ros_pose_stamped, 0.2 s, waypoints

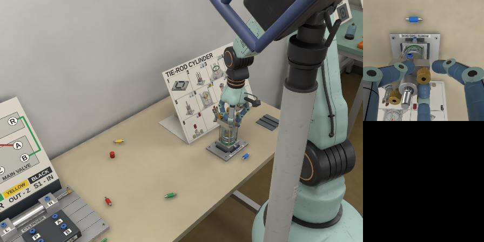R 382 -85 160, 0 0 -100, 37 93 0, 28, tips 0 -23 146, 20 11 146, -18 11 145. Base. Camera -307 653 916, 64 -47 -61, -60 -80 0
pose: {position: {x: 0.3819, y: -0.0854, z: 0.1597}, orientation: {x: 0.187, y: 0.982, z: 0.001, w: 0.001}}
gripper: {position: 0.0283}
thumb: {thumb_x: 0.0000, thumb_y: -0.0228, thumb_z: 0.1460}
index: {index_x: 0.0197, index_y: 0.0109, index_z: 0.1462}
middle: {middle_x: -0.0179, middle_y: 0.0112, middle_z: 0.1447}
base: {forward: 0.0000, left: 0.0000, turn_left: 0.000}

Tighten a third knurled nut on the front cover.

pose: {position: {x: 0.3833, y: -0.0852, z: 0.1607}, orientation: {x: 0.118, y: 0.993, z: 0.001, w: 0.001}}
gripper: {position: 0.0352}
thumb: {thumb_x: 0.0000, thumb_y: -0.0226, thumb_z: 0.1468}
index: {index_x: 0.0192, index_y: 0.0106, index_z: 0.1462}
middle: {middle_x: -0.0279, middle_y: 0.0152, middle_z: 0.1477}
